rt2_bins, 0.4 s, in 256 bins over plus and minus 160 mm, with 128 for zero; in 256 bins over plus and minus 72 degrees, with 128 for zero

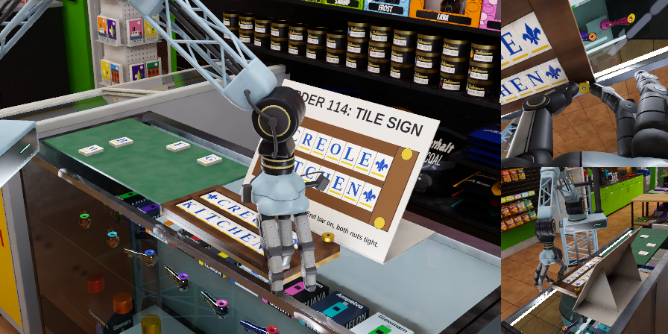R 779 -179 51, 0 -2 -100, 39 -92 1, 18, tips 0 -22 176, 30 96 176, 0 19 177, -30 95 176. Camera 817 -1239 678, -7 92 -39, 100 8 1

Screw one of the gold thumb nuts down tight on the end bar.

0 128 128 130 128 128 79 250 128 121 131 128 128 128 128 137 131 128 128 128
